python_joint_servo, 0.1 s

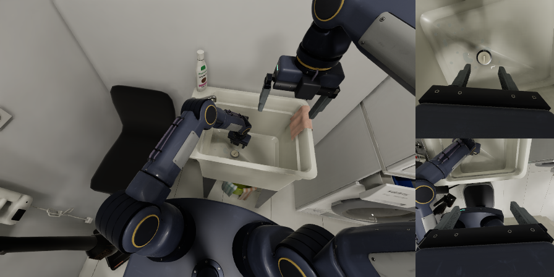R joints -37 8 -3 90 -16 94 34, 356 -118 1202, 0 0 -100, 0 -100 0, 110. L joints -16 93 6 55 -44 37 32, 571 -55 649, 14 -4 -99, -31 -95 0, 60. Torso joints 529. Camera 40 12 1528, 52 10 -85, 20 -98 0
right.servo_j([-0.642, 0.133, -0.055, 1.563, -0.283, 1.643, 0.595])
right.gripper.move(0.110)
left.servo_j([-0.272, 1.624, 0.100, 0.955, -0.765, 0.647, 0.564])
left.gripper.move(0.060)
torso.move(0.529)

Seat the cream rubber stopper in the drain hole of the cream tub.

left.servo_j([-0.298, 1.492, 0.110, 1.067, -0.742, 0.685, 0.575])
left.gripper.move(0.062)
